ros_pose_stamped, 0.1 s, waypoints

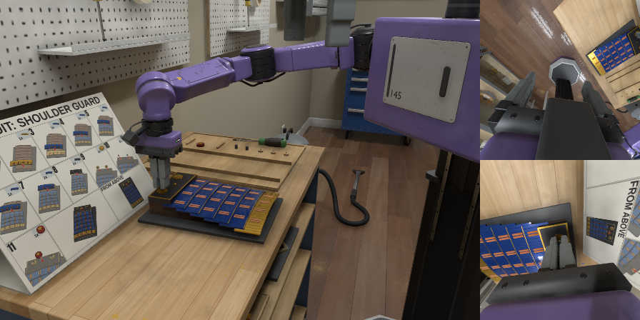R 634 -229 85, 1 0 -100, 79 -62 1, 8. L 485 157 434, 0 0 -100, 0 -100 0, 94. Base. Camera 762 610 462, -34 -87 -36, -93 36 1
right_pose: {position: {x: 0.6336, y: -0.2291, z: 0.0849}, orientation: {x: 0.899, y: 0.438, z: 0.004, w: 0.001}}
right_gripper: {position: 0.0079}
left_pose: {position: {x: 0.4847, y: 0.1573, z: 0.4342}, orientation: {x: 1.000, y: 0.000, z: 0.000, w: 0.000}}
left_gripper: {position: 0.0940}
base: {forward: 0.0000, left: 0.0000, turn_left: 0.000}

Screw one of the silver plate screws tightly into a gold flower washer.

right_pose: {position: {x: 0.6338, y: -0.2295, z: 0.0819}, orientation: {x: 0.899, y: 0.438, z: -0.002, w: 0.001}}
right_gripper: {position: 0.0054}
left_pose: {position: {x: 0.4849, y: 0.1573, z: 0.4340}, orientation: {x: 1.000, y: 0.000, z: 0.000, w: 0.000}}
base: {forward: -0.0001, left: 0.0000, turn_left: 0.000}
